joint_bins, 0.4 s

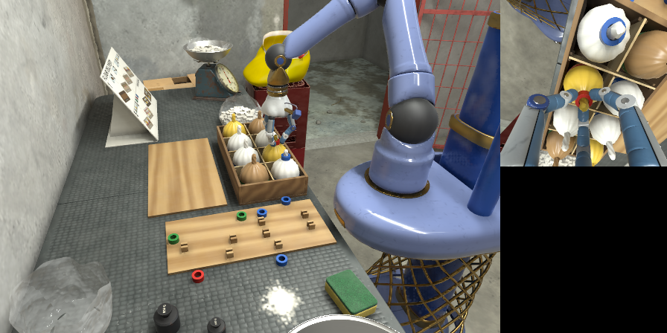R joints 106 37 72 123 -44 54 0, 307 -273 117, 1 1 -100, 99 -15 1, 21, tips 0 -18 146, 16 9 146, -17 9 146. Torso joints 456. Base. Camera 591 661 632, -18 -83 -53, -98 22 -1

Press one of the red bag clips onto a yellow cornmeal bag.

128 128 128 128 128 128 128 51 128 123 129 134 131 129 123 131 129 128 128 128 128
